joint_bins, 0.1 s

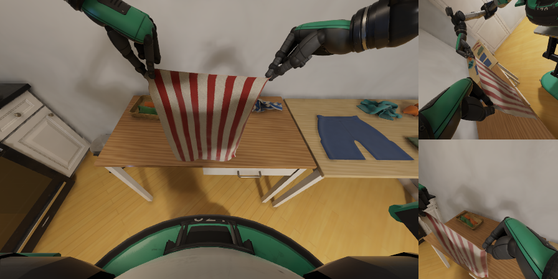R joints 49 75 -25 131 91 -62 55, 397 -143 1344, 0 58 -81, 98 15 10, 0, tips 7 44 124, 18 45 123, 6 44 64, -10 43 57, -22 42 51. L joints 73 52 -41 111 106 -91 -36, 397 138 1344, 19 0 -98, 3 100 1, 0, tips 14 -38 126, 17 -51 125, 7 -45 63, -10 -43 56, -22 -41 51. Torso joints 452. Base. Head 0 52. Camera 75 0 1504, 62 0 -79, 0 -100 0

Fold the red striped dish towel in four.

128 128 128 128 128 128 128 0 128 128 128 128 128 128 128 128 128 128 128 128 128 128 128 128 128 128 128 128 128 128 1 128 128 128 128 128 128 128 128 128 128 128 128 128 128 128 128 128 128 128 128 128
